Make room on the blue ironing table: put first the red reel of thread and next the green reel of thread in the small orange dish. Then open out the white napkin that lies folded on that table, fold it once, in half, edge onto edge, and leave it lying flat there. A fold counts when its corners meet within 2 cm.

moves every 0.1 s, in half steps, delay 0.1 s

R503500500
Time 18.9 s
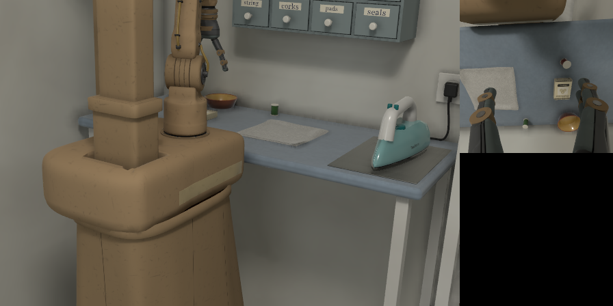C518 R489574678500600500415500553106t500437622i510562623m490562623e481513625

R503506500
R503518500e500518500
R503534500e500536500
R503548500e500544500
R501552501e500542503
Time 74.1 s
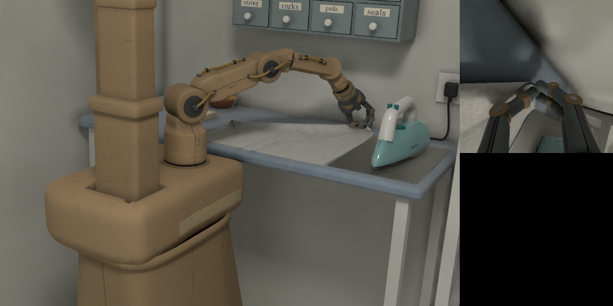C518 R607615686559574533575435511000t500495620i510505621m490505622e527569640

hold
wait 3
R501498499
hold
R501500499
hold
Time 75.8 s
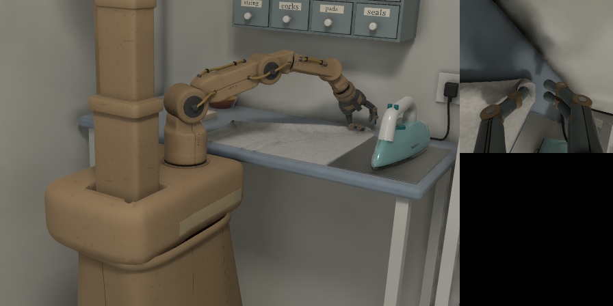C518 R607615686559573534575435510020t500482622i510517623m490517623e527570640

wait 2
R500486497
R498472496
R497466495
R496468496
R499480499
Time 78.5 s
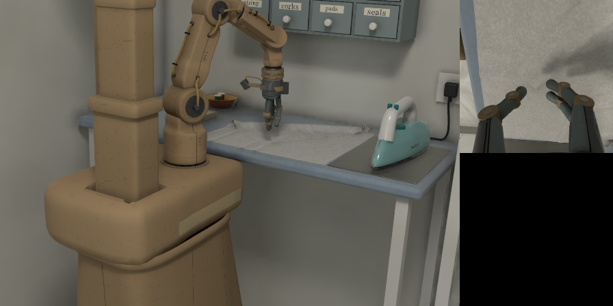C518 R533610654502600502532497595025t500480622i510520623m490520623e493532623

hold
hold
hold
hold
R504514501500498500500
R507526504
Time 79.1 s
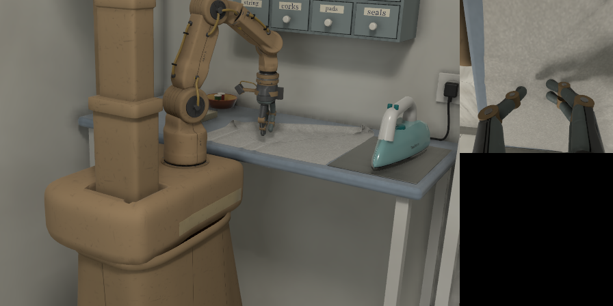C518 R531613653500600502531498595025t500480622i510520623m490520623e493532623

R506526505
R503522503
R503518500
R503512500
R503506500
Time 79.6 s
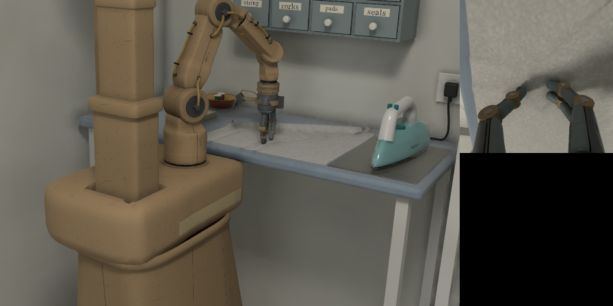C518 R531619653500600501531499595025t500480622i510520623m490520623e496533625

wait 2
Rt500504500i500495500m500495500
R503504500503500500500
Rm500495500
Rt500499500i500495500m500495500
Rt500499500i500495500m500495500
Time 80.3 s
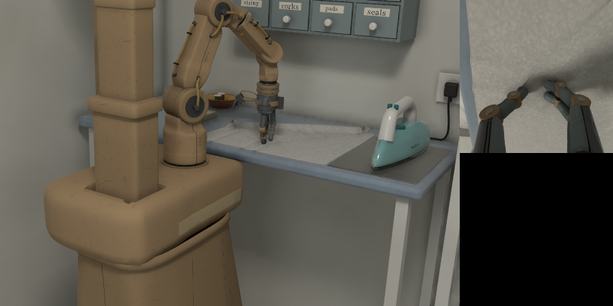C518 R531619653501600502531498595019t500482622i510516623m490516623e496533625

Ri500495500m500495500
Ri500495500m500494500
Ri500495500m500494500
Ri500495500m500494500
Ri500495500m500494500
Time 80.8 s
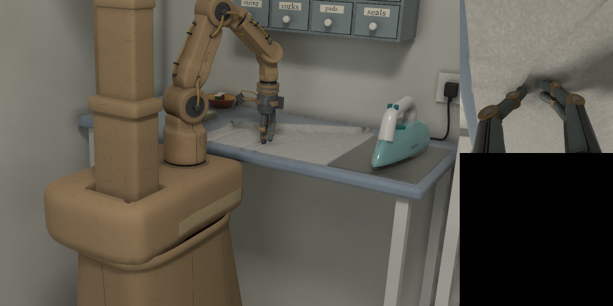C518 R531619653501600502531497595015t500480622i510509623m490510624e496533625

Ri500494500m500494500
Ri500494500m500494500
Ri500494499m500494499
Ri500494499m500494499
Rt500504499i500497498m500497498
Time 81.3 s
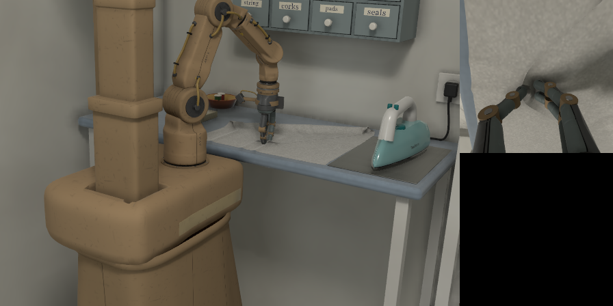C518 R531619653501600503531497595008t500480622i510502623m490503623e495533625

Rt500508498i500496498m500496498
Rt500510497i500495497m500495497
R503502503
hold
Rt500504499i500497499m500497499
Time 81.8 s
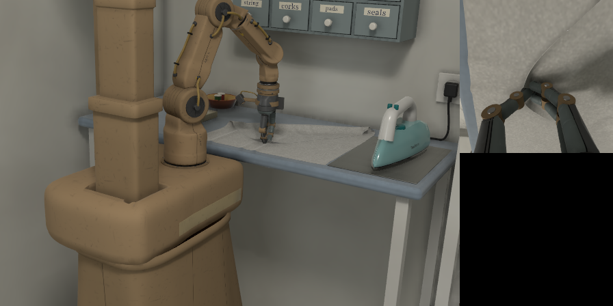C518 R532619653501600502531497595000t500487620i510498621m490498621e496533625

hold
R502488504
R502472510t500504499i500496499m500496499
R503468524t500505499
R502474537
R502484528i500496498m500496498
